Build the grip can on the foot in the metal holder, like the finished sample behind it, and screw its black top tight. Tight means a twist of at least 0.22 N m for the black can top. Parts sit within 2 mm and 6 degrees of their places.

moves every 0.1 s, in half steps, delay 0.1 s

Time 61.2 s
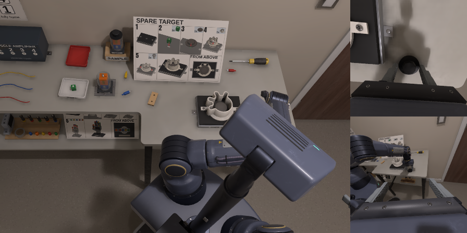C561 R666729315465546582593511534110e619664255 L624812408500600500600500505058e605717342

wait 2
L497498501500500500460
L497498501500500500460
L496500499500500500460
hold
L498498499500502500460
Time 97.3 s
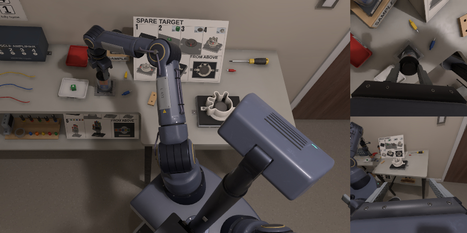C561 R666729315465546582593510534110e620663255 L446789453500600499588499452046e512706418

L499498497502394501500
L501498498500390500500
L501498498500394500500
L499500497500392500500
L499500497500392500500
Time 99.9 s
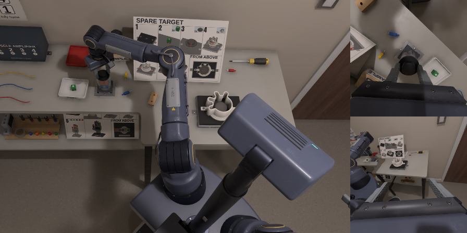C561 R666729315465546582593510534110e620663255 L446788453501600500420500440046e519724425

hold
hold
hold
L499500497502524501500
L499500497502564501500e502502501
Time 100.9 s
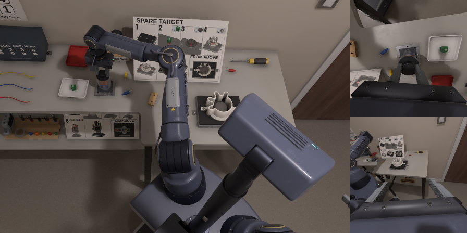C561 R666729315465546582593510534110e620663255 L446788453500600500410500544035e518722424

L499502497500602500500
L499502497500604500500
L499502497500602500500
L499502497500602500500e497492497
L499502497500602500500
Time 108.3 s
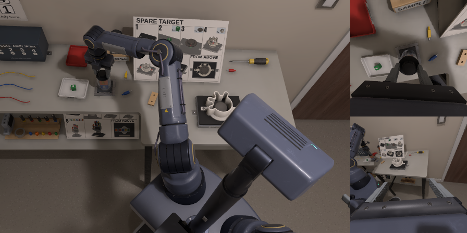C561 R666729315465546582593510534110e620664255 L446789453500600500599500488046e513708419

hold
L499498497502500501483
hold
hold
hold
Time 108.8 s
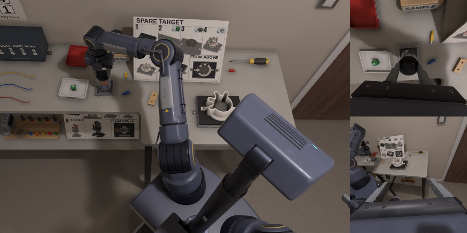C561 R666729315465546582593510534110e620664255 L446789453500600500599500489036e513708419

hold
hold
L501498498500508500500
L500500500500540500500
L498500499500574500500
L499500497500590500504e491492495
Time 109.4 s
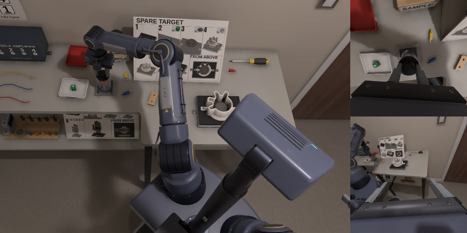C561 R666729315465546582593510534110e620664255 L446789453500600500595500469035e512707418

L499500497500592500500
L499500497500594500500
L498500499500596500500
L499502497500592500500
L498502499500588500500
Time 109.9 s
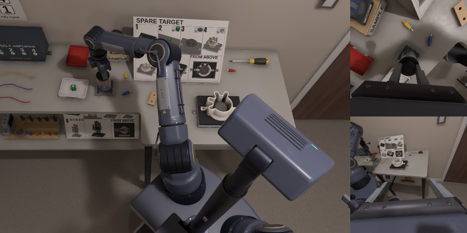C561 R666729315465546582593510534110e620664255 L446789453500600500538500408036e509703416

L498500499500554500500
L498500499500520500500
hold
hold
L500500500500500500514
L500500500500500500511
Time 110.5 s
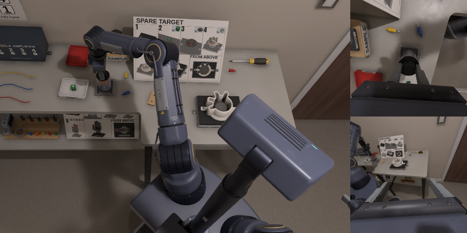C561 R666729315465546582593510534110e619664255 L446789453500600500507500400035e508702415

hold
hold
hold
hold
L499500497500478500500
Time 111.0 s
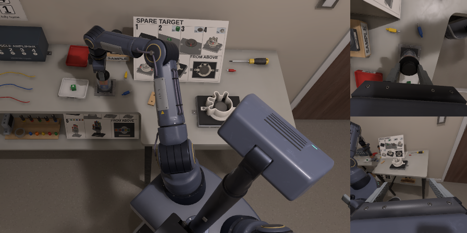C561 R666729315465546582593510534110e619664255 L446789453500600500508500400046e508702415

L499500497500436500500
L499498497500406500500
L501496498500398500500
L501496498500396500500
L499498497502396501500
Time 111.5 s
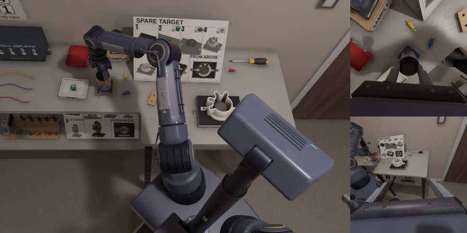C561 R666729315465546582593510534110e619664255 L446789453500600499577499436046e511706418

L499498497502398501500
L501498496500396500500
L501500498500398500500
L499498497500396500500
L499498497500396500500
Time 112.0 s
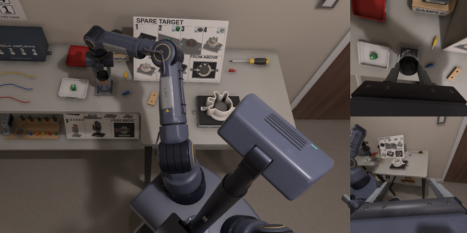C561 R666729315465546582593510534110e619664255 L446789453500600500596500529046e514710420

L499498497500398500500e511522511
L501500498500396500500
L500500500500396500500
L501500498500396500500
L497498497500396500500
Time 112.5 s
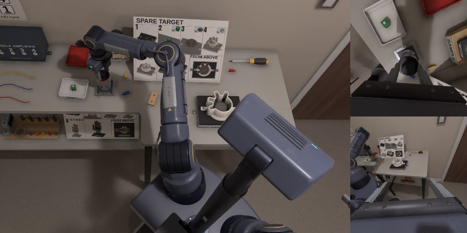C561 R666729315465546582593510534110e620663255 L446789453500600500520500598046e516716422

L499498497500420500500
L499498497500462500500
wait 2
L499498497500500500483
hold
L501498498
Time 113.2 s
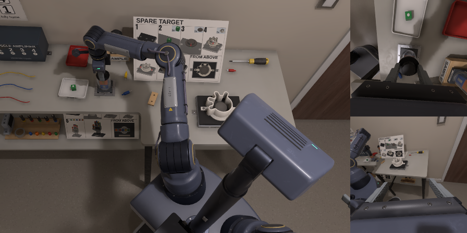C561 R666729315465546582593510534110e620663255 L446789453500600500493500600046e517717423

hold
hold
hold
L501498498500524500493
L501500498500568500504
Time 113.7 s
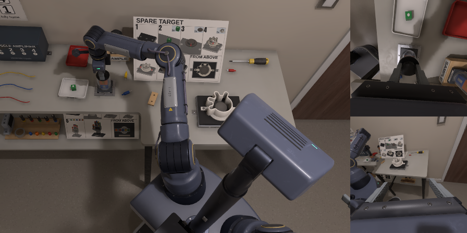C561 R666729315465546582593510534110e620663255 L446789453500600499500501600036e517717423

L498500499502596501500
L498500499502608501500e495488496
L498498499502608501500
L498498499500606500500
L501500498500606500490
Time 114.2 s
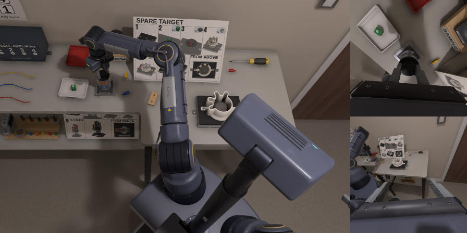C561 R666729315465546582593510534110e620663255 L446789453500600499587500550036e515713421

L501500498500606500504
L501500498500608500500
L499500497500606500500
L500500496500606500500
L500502496500608500500
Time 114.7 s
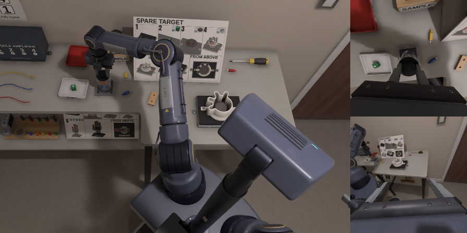C561 R666729315465546582593511534110e620663255 L446789453499600500593501462036e513707419

L499502497501606498500
L499502497500608500500
L499502497500584500500e491492495
L499502497500542500500
hold
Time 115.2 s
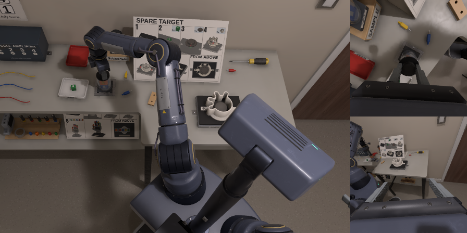C561 R666729315465546582593511534110e620663255 L446789453500600500540500409035e510704416

hold
L498502499500500500490
hold
L499502497500506500500
L499502497500538500500
L498502499500572500500
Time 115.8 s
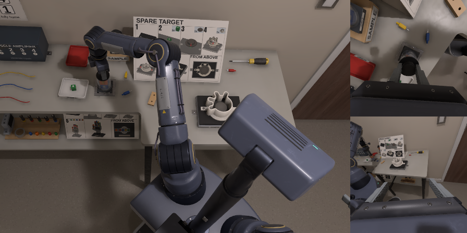C561 R666729315465546582593510534110e620663255 L446789452500600500530500404036e510703416

L498502499500586500500
L498502499500582500500
L498502499500554500500
hold
hold
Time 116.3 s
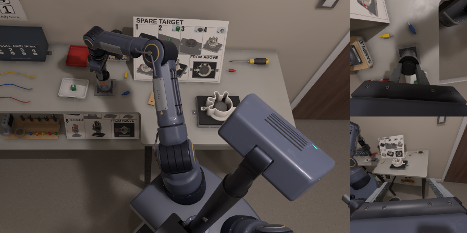C561 R666729315465546582593510534110e620663255 L445789453500600500476500403035e507701414

hold
L501502498500502500525
hold
hold
hold
L501502498
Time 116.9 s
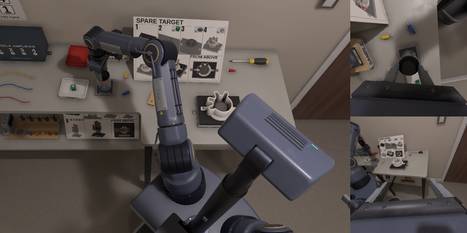C561 R666729315465546582593510534110e620663255 L446789453500600500475500403060e507701414

hold
L501488498
L499470497
L502450494
L510432487
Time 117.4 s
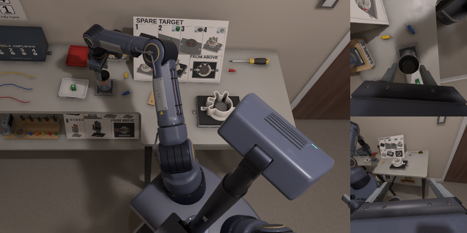C561 R666729315465546582593510534110e620663255 L446784453500600500475500403060e508698412

L521430469
L535436449
L539452444
L529468458
L516482476
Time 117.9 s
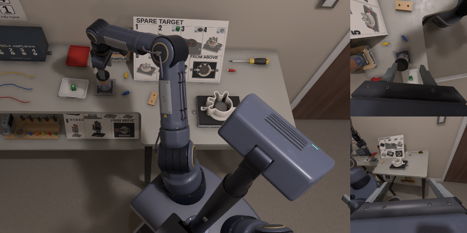C561 R666729315465546582593510534110e620663255 L454769442500600500475500403060e515682401

L506494490
hold
hold
hold
hold
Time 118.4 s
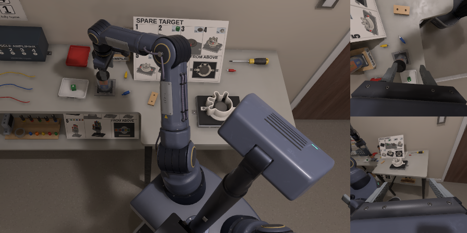C561 R666729315465546582593510534110e620663255 L455768441500600500475500403060e515681400

hold
hold
hold
hold
hold
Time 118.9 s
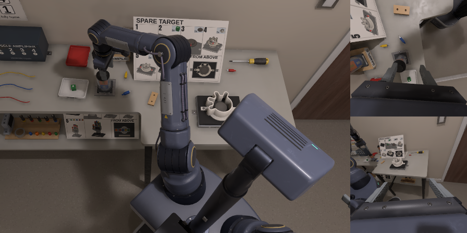C561 R666729315465546582593510534110e620663255 L455768441500600500475500403060e515681400

done
